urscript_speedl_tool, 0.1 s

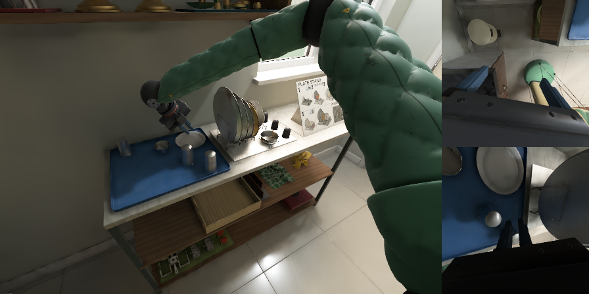R -133 400 629, 38 86 35, 62 -51 59, 13. L -592 262 179, 0 100 0, 98 0 21, 110. Base. Camera 571, 0 62 79, 100 -1 0

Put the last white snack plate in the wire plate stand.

speedl(in_tool([0.172, -0.113, 0.095, -0.28, 0.19, -0.27]), a=5) # right
rq_move(224) # right
speedl(in_tool([-0.003, 0.000, -0.001, 0.00, 0.00, 0.00]), a=5) # left
rq_move(0) # left
set_base([0.000, 0.000, 0.00])
